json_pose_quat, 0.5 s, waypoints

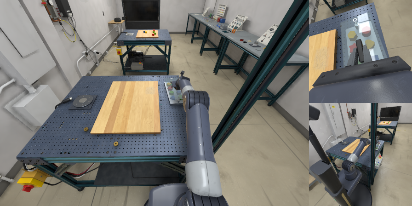R 890 -27 94, 75 8 -65, 10 -99 -1, 18. Base. Head 0 43. Camera 26 153 691, 73 0 -68, 0 -100 0
{"arm": {"position": [0.890, -0.027, 0.094], "rotation": [0.026, -0.908, -0.044, -0.416], "gripper": 0.018}, "base": [0.000, 0.000, 0.000], "head": [0.001, 0.750]}

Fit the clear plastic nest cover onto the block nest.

{"arm": {"position": [0.890, -0.026, 0.085], "rotation": [0.020, -0.907, -0.042, -0.419], "gripper": 0.000}}
